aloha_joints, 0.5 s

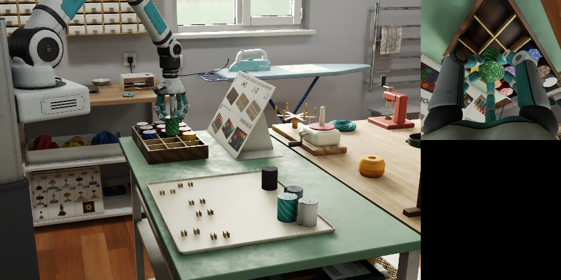R joints -14 40 103 -1 38 -47, 578 131 945, 0 -1 -100, 47 88 -1, 47, tips 0 -31 146, 29 -10 147, 19 26 146, -19 26 146, -30 -10 146. Torso joints 780. Base. Camera -382 -1441 1396, 56 78 -28, 81 -59 -1
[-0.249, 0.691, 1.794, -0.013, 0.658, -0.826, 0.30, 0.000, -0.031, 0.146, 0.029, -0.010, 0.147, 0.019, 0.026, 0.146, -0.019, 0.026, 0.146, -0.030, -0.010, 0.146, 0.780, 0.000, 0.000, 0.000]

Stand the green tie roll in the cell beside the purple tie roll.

[-0.266, 0.790, 1.763, 0.003, 0.586, -0.842, 0.21, 0.000, -0.021, 0.142, 0.013, -0.004, 0.139, 0.009, 0.014, 0.140, -0.008, 0.014, 0.140, -0.015, -0.005, 0.140, 0.780, 0.000, 0.000, 0.000]
